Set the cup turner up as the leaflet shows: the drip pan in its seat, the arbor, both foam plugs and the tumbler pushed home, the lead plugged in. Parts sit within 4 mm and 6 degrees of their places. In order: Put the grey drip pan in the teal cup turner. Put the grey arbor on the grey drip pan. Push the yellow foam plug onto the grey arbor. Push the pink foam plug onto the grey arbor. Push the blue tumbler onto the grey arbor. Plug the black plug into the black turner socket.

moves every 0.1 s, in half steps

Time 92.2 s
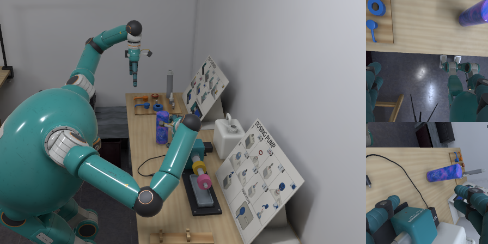C528 R497686581472561574509425566079t500451645i512548647m488548646e484691480 L451667674500600500517500402126t500575645i512426647m488426647e397644712

R464482561487482468500
R464484561489484467500
R466488560489484467500
R470490558489484467500e526456561
R470490558489484467500
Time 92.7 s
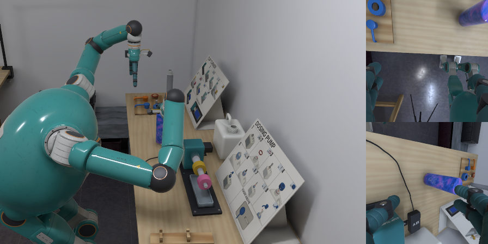C528 R489682597483576562476435572079t500451645i512548647m488548646e493680496 L451667674500600500517500402126t500575645i512426647m488426647e397644712

R472492557490484469500
R474494558489484467500
R476496558489484467500
R476498558489484467500
R480502556489484467500
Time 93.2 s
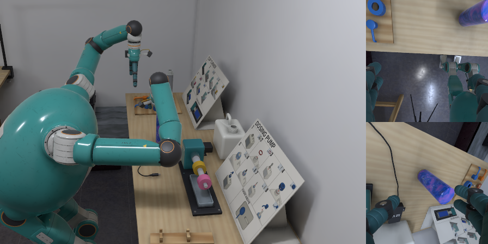C528 R482682612498585552448455572079t500451645i512548647m488548646e497669516 L451667674500600500517500402126t500575645i512426647m488426647e397643712

R482504555489482467500
R484506551487482468500
R486508551489484467500e490456560
R487510548489484467500e488456554
R490510544489484467500e485462553
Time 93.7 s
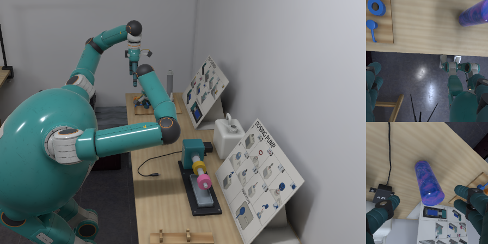C528 R479684626517588544427482566079t500451645i512548647m488548646e495658533 L451667674500600500517500402126t500575645i512426647m488426647e397644712

R494512540489484467500
R499516531492486473500
R503520521493490481500
R502510510497494488500
hold
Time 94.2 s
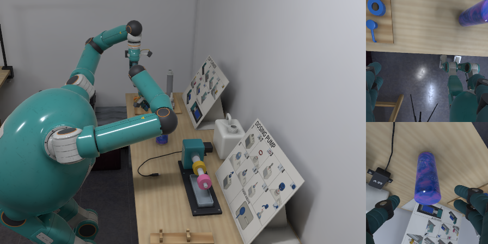C528 R479687632530587540419501559079t500451645i512548647m488548646e493654543 L451667674500600500517500402126t500575645i512426647m488426647e397644712

hold
hold
R509522509
R516544519
R518556525
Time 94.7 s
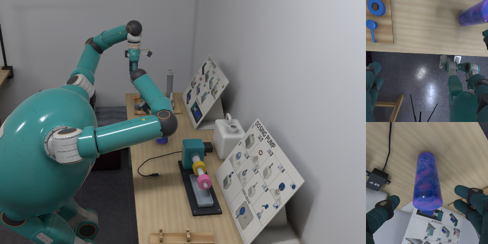C528 R481693635530587540419500559079t500451645i512548647m488548646e493657544 L451667674500600500517500402126t500575645i512426647m488426647e397644712

R519558526
R519560526
R521558526
R517552523
R516542519
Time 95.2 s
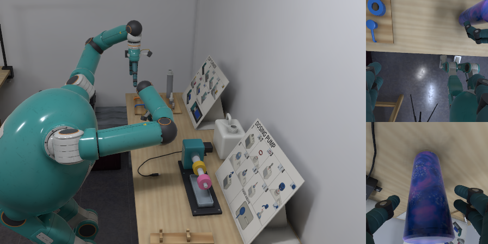C528 R486708641530587540419500559079t500451645i512548647m488548646e493666547 L451667674500600500517500402126t500575645i512426647m488426647e397644712

R510524511
R502508504
hold
hold
Rt500509500i500492500m500491500
Rt500513500i500488500m500488500
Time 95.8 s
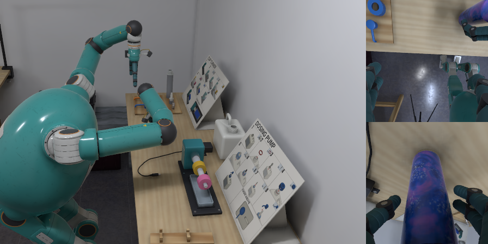C528 R487710642530587540419500559071t500455645i512544647m488544646e492668548 L451667674500600500517500402126t500575645i512426647m488426647e397644712

Ri500488500m500488500
Rt500511500i500488500m500488500
Rt500504500i500497500m500497500
Rt500506499i500495499m500496499
Rt500516496i500488497m500489498
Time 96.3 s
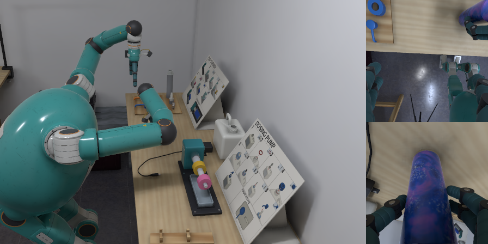C528 R487710642530587540419500559052t500465645i512535647m488534646e492668548 L451667674500600500517500402126t500575645i512426647m488426647e397644712

Rt500526492i500479495m500480495
R499490498501502502500t500527492i500479495m500480495
R498474492503506505500t500529491i500476494m500478495
R498464472506512513500t500528491
R498468444509518520500e518496443
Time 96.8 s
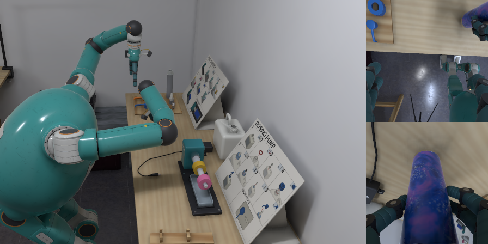C528 R487705638526587541423493564049t500467645i512534646m488533646e493667545 L451667674500600500517500402126t500575645i512426647m488426647e397644712

R499474417512522525500e522504415
R499476403513522527500
R502478395511524528500
R505482392511524528500
R509484392512522525500
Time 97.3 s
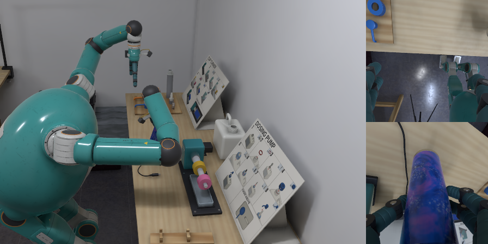C528 R487699611515587547443468576049t500467645i512534646m488532646e497670518 L451667674500600500517500402126t500575645i512426647m488426647e397644712

R513486390512522525500
R515488389511524528500
R517490390510524526500
R520492391510522526500e448504370
R522494391511522528500
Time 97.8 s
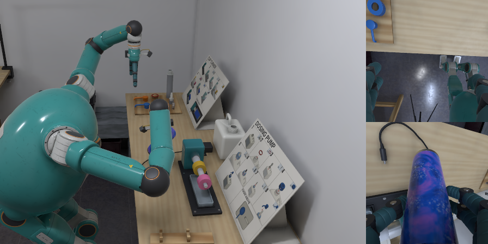C528 R491696582505584554471449581049t500467645i512534646m488532646e489674483 L451667674500600500517500402126t500575645i512426647m488426647e397644712

R525496393513524527500
R528498394512524525500
R531500395512524525500
R531502397511524528500
R536504397511524528500
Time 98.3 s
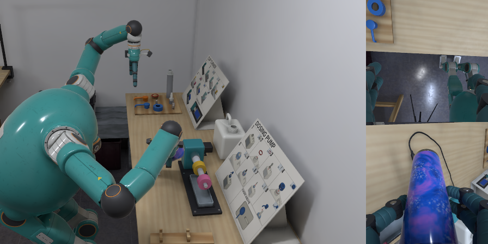C528 R499696553498577564504436577049t500467645i512534646m488532646e466671456 L451667674500600500517500402126t500575645i512426647m488426647e397644712

R538506403512522525500e424460451
R540510406512522525500e435456464
R540512406510524526500
R543514407510524526500
R544516411512524525500
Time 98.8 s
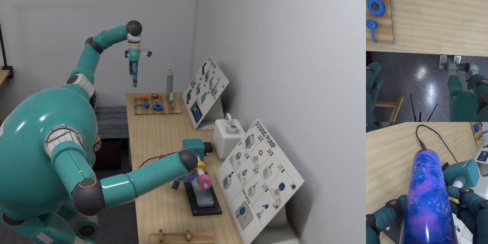C528 R510699528495568573536433565049t500467645i512534646m488532646e450662447 L451667674500600500517500402126t500575645i512426647m488426647e397643712

R547518416513524527500
R547520421511524528500
R549522426510524526500
R549524431512524525500
R553526438512524525500
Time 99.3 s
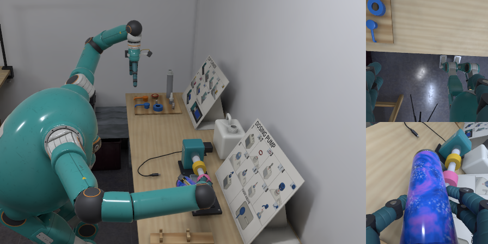C528 R523704507497558581564439546049t500467645i512534646m488532646e451669446 L451667674500600500517500402126t500575645i512426647m488426647e397643712

R553528444513524527500
R552528456511524528500
R552530469510524526500
R544526495511522524500
R533524522512522525500
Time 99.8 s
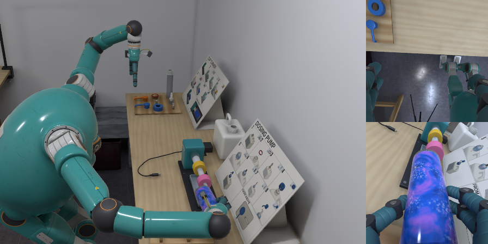C528 R537712500502548588585454524049t500467645i512534646m488532646e460681452 L451667674500600500517500402126t500575645i512426647m488426647e397643712

R518516544509518520500
R502506556504510509500
R495500546
R496498524500502500500
hold
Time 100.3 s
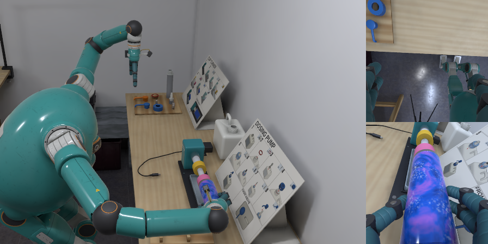C528 R537713511505546589590459516049t500467645i512534646m488532646e460684452 L451667674500600500517500402126t500575645i512426647m488426647e397643712

hold
hold
R496500506502498499500e500512500
R494502511503498501500e498518501
R494502516e498516501
R496498515e498508501
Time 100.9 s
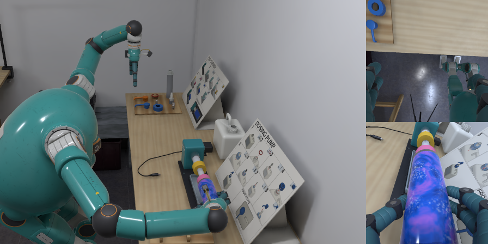C528 R537713513504545589590459516049t500467645i512534646m488532646e460686452 L451667674500600500517500402126t500575645i512426647m488426647e397644712

R496500511
hold
hold
R500500500
R500500504
R498500519
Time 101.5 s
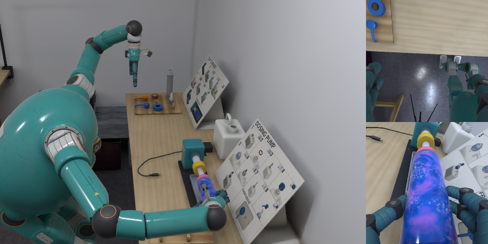C528 R536714514504545589590460516049t500467645i512534646m488532646e460687452 L451667674500600500517500402126t500575645i512426647m488426647e397644712

R494500534
R492500548
R490498555
R490498560
R489498561
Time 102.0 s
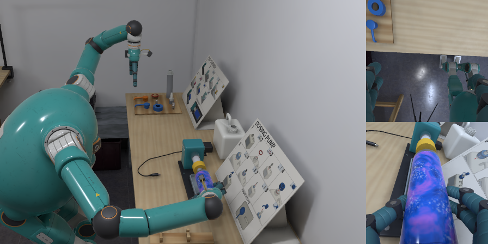C528 R534714527504545589590460516049t500467645i512534646m488532646e460688453 L451667674500600500517500402126t500575645i512426647m488426647e397644712

R489500561
R489500558e511502508
R490500555e511500508
R491498551
R493498541
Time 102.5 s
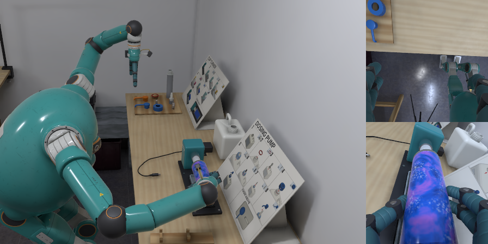C528 R531714542504545589590460516049t500467645i512534646m488532646e463690455 L451667674500600500517500402126t500575645i512426647m488426647e397643712

R495498531
R498498519
R499498512
R500498504
R500498496
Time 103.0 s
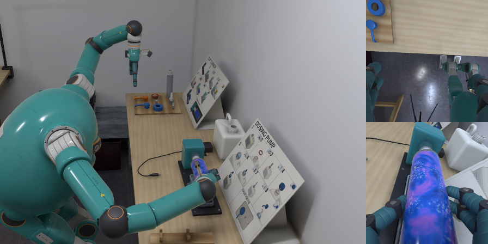C528 R531714545504545589590460516049t500467645i512534646m488532646e464690456 L451667674500600500517500401126t500575645i512426647m488426647e397643712

hold
R501500497
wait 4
R503500496
hold
hold
Rt500520494i500480496m500482496
Rt500508502i500494502m500496502
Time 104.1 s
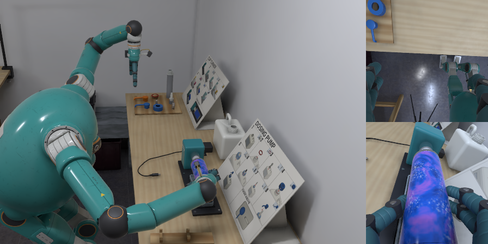C528 R531714545504545589590460516049t500466645i512534646m488532646e464690456 L451667674500600500517500402126t500575645i512426647m488426647e397643712

Rt500486506i500512504m500519505
Rt500467503i500534502m500532502
Rt500464498i500538498m500536498
Rt500474496m500523496
Rt500487497m500515497
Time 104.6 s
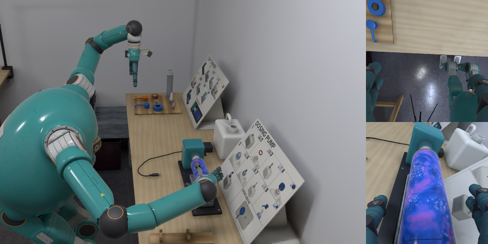C528 R531714544504545589590460516123t500429647i512571648m488568648e463690456 L451667674500600500517500402126t500575645i512426647m488426647e397643712

Rm500507498
Rt500496498i500502499
R500470500t500507499i500492500m500491500
R498420501499498498500t500511499i500488500m500488500
R488408508493492494500t500512500i500489500m500489500
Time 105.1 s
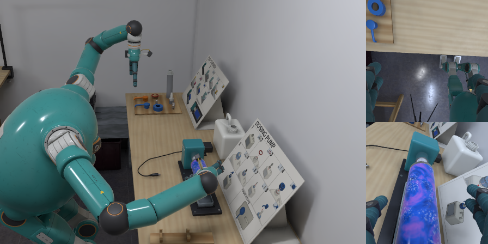C528 R531703545503545589589459518112t500434646i512563647m488563647e464687456 L451667674500600500517500402126t500575645i512426647m488426647e397643712

R472446520486482489500t500509499i500490499m500490499e515458504
R460482528480476485500t500507500i500489500m500490500e515470508
R454494530479476483500t500506500i500489500m500489500
R450498534479476483500t500506500i500488500m500488500
R447504533480474485500t500507500i500489496m500489497
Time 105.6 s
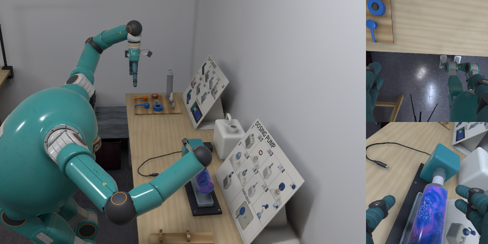C528 R519699552493561579576453544085t500445646i512547647m488547647e468679458 L451667674500600500517500402126t500575645i512426647m488426647e397643712

R450502534480474485500t500508500i500488492m500489492
R452504534480476485500t500508500i500487485m500487486
R453506533479476483500t500509497i500488488m500488487
R453510533479474483500t500509493i500490492m500489491
R454512530480474485500t500509490i500490497m500490496
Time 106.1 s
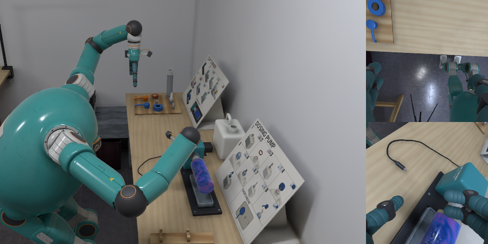C528 R506701561487577563556454569052t500459641i512528631m488528631e474677463 L451667674500600500517500402126t500575645i512426647m488426647e397643712

R455514527480476485500t500512487i500494499m500494499
R457516527479476483500t500511490i500494500m500495500
R457518527479474483500t500508494i500495500m500495500
R461520525480474485500t500506498
R464522523480476485500t500505500
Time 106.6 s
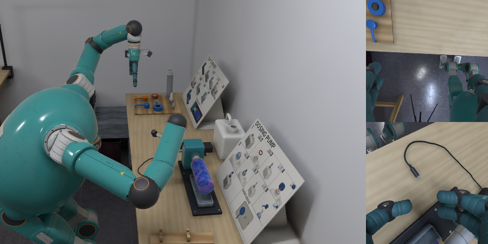C528 R494706567486589543531462587030t500473629i512520631m488520631e482676472 L451667674500600500517500402126t500575645i512426647m488426647e397643712

R466524522479476483500t500506500m500499500
R466526522479474483500i500499499
R469526519480474485500t500505498i500497498m500497499
R472528515482476484500t500500499i500500499m500499500
R474530515481476482500t500501500i500501500m500501500
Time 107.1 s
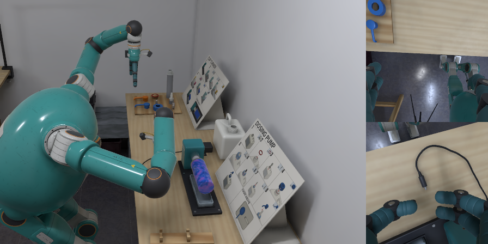C528 R486714572493597523504477597023t500478628i512518630m488519630e489676485 L451667674500600500517500402126t500575645i512426647m488426647e397643712

R475530514479476483500t500500501i500502501
R479532512479476483500e523494553
R483532510479476483500
R487532506482478486500
R493528503486482489500
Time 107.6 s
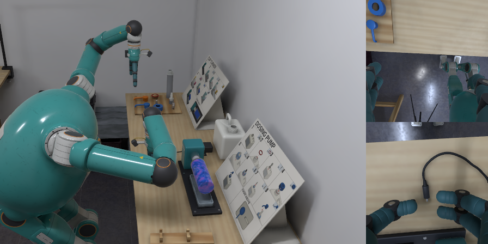C528 R482723574505600505481496598024t500479629i512520630m488520630e495676498 L451667674500600500517500402126t500575645i512426647m488426647e397644712

R496524502490488493500
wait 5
R498500501
hold
hold
hold
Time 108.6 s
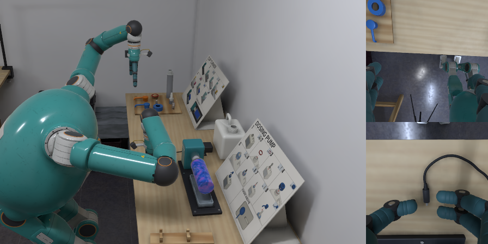C528 R481725574507600502477500597024t500479629i512520630m488520630e495677501 L451667674500600500517500402126t500575645i512426647m488426647e397644712

R500522500
R500542500
R500550500
R500544500
R500526500
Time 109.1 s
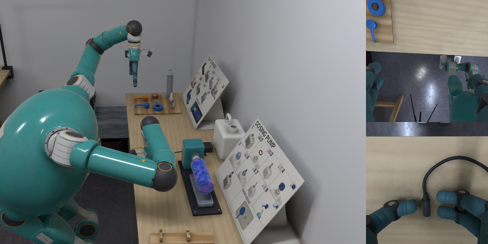C528 R482734574506600502477500597024t500479629i512520630m488520630e495683501 L451667674500600500517500402126t500575645i512426647m488426647e397644712

hold
R500502500
hold
Rt500505500i500497501m500496500
Ri500496501m500495500
Rt500505500i500496501
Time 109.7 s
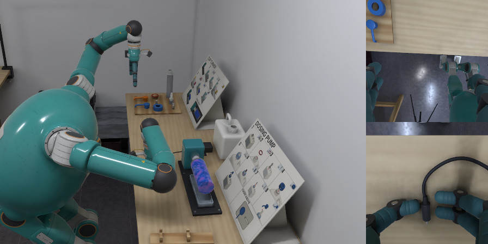C528 R482735574506600502477499597017t500483629i512517630m488517630e494684501 L451667674500600500517500402126t500575645i512426647m488426647e397644712

Rt500503500i500496500m500495500
Rt500502500i500496500m500495500
Rt500503500i500496500m500495500
Rt500503500i500496501m500495500
Rt500501500i500496501m500498500
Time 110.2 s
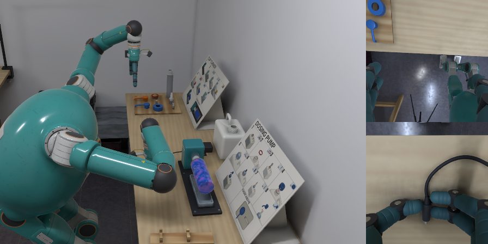C528 R482735574506600502478500597008t500486629i512512630m488511631e494684501 L451667674500600500517500402126t500575645i512426647m488426647e397644712

Rt500498500i500496501m500501500
Ri500495501
Rt500502499i500501500m500498499
Rt500505498i500500499m500496498
Rt500508496i500499498m500494497
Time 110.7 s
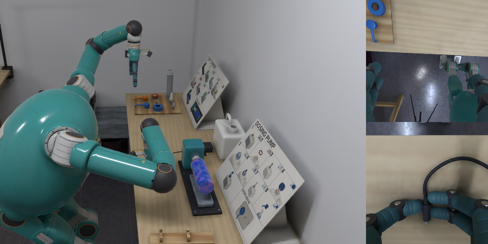C528 R482735574506600502478500597006t500486629i512509630m488511630e494684501 L451667674500600500517500402126t500575645i512426647m488426647e397644712

R500494500t500511493i500494496m500491495
R498486501t500515491i500489494m500486493
R498480501t500514491
R502480504i500488494m500486493
R515478513t500514491
